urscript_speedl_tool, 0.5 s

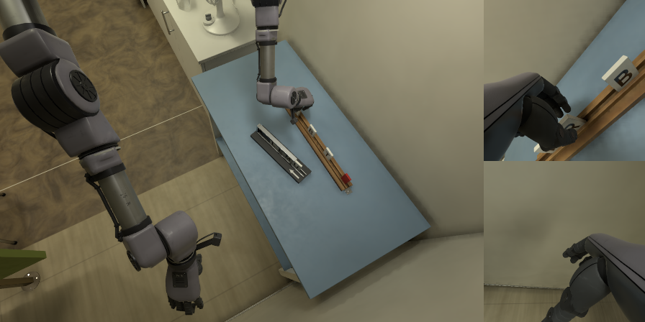R -128 729 -48, 0 100 0, 1 0 -100, 96, tips 15 -12 123, 26 105 124, 5 106 125, -16 106 122, -40 102 103. L 225 882 590, -4 97 25, -91 6 -41, 27, tips 15 -26 125, 22 -68 125, 5 -68 125, -11 -40 66, -27 -38 60. Base. Camera 939, -1 93 38, 100 1 0

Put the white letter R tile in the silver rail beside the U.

speedl(in_tool([0.000, 0.000, 0.000, 0.00, 0.00, 0.00]), a=5) # right
rq_move(0) # right
set_thumb([0.000, 0.000, 0.000]) # right
set_index([0.000, 0.000, 0.000]) # right
set_middle([0.000, 0.000, 0.000]) # right
set_ring([0.000, 0.000, 0.000]) # right
set_little([0.000, 0.000, 0.000]) # right
speedl(in_tool([0.000, 0.000, 0.000, 0.00, 0.00, 0.00]), a=5) # left
rq_move(230) # left
set_thumb([0.000, -0.017, 0.000]) # left
set_index([-0.001, 0.015, 0.000]) # left
set_middle([0.000, 0.019, 0.000]) # left
set_ring([0.000, 0.000, 0.000]) # left
set_little([0.000, 0.000, 0.000]) # left
set_base([0.000, 0.000, 0.000])
